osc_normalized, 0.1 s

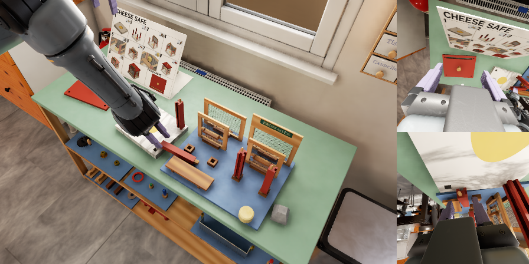R 309 -224 70, 6 -64 -77, 100 8 0, 46. L 587 259 341, 0 0 -100, 0 -100 0, 94. Base. Camera -177 -714 978, 52 34 -79, 55 -84 0

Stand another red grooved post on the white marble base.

[0.000, -0.011, -0.011, 0.000, 0.000, 0.000, 0.03, 0.000, 0.000, 0.000, 0.000, 0.000, 0.000, -1.00, 0.000, 0.000, 0.000]
